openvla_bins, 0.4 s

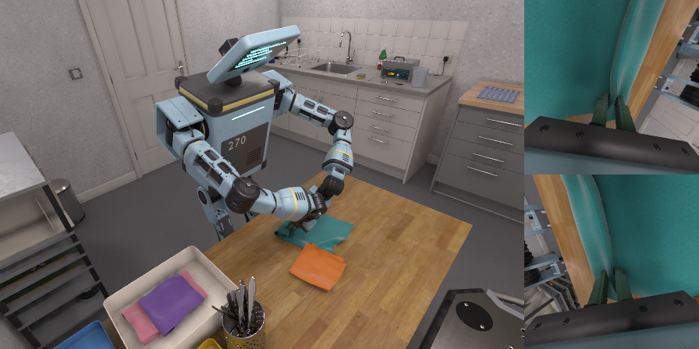R 124 233 1238, -40 57 72, 72 68 -14, 14. L 212 161 1346, -41 55 73, -71 -69 12, 14. Base. Camera 1651, -4 -84 -54

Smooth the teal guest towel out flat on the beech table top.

129 129 127 108 143 106 47 129 128 128 111 144 106 47 128 128 128
